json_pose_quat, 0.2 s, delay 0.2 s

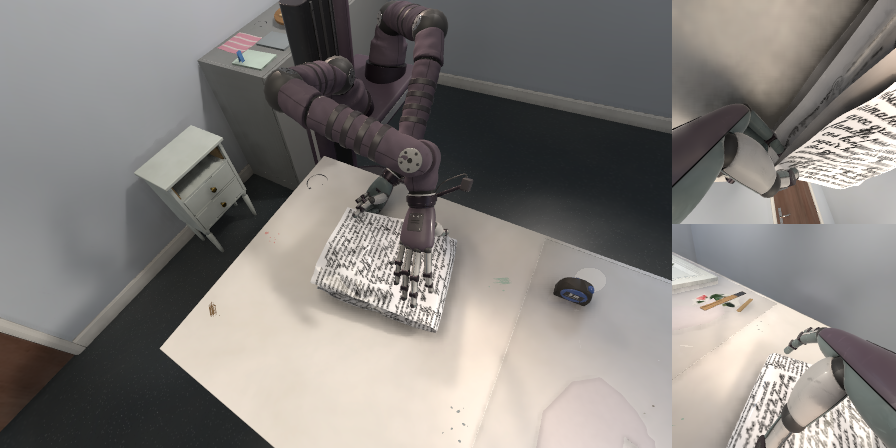R 586 -609 1045, 33 0 -94, 13 -99 4, 114, tips 18 -43 127, 22 115 139, 4 171 116, -18 161 111, -41 136 96. L 313 -531 957, -28 -95 10, 16 5 99, 0, tips 14 -29 141, 15 -43 142, 7 -37 66, -9 -37 58, -23 -36 52. Camera 664 -994 1754, -40 42 -81, 83 54 -13
{"right": {"position": [0.586, -0.609, 1.045], "rotation": [0.010, 0.983, 0.069, 0.169], "gripper": 0.114, "thumb": [0.018, -0.043, 0.127], "index": [0.022, 0.115, 0.139], "middle": [0.004, 0.171, 0.116], "ring": [-0.018, 0.161, 0.111], "little": [-0.041, 0.136, 0.096]}, "left": {"position": [0.313, -0.531, 0.957], "rotation": [0.723, 0.670, -0.048, -0.159], "gripper": 0.000, "thumb": [0.014, -0.029, 0.141], "index": [0.015, -0.043, 0.142], "middle": [0.007, -0.037, 0.066], "ring": [-0.009, -0.037, 0.058], "little": [-0.023, -0.036, 0.052]}}

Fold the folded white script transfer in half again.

{"right": {"position": [0.600, -0.598, 0.964], "rotation": [0.014, 0.985, 0.070, 0.159], "thumb": [0.017, -0.043, 0.127]}, "left": {"thumb": [0.016, -0.044, 0.137], "index": [0.017, -0.031, 0.136]}}
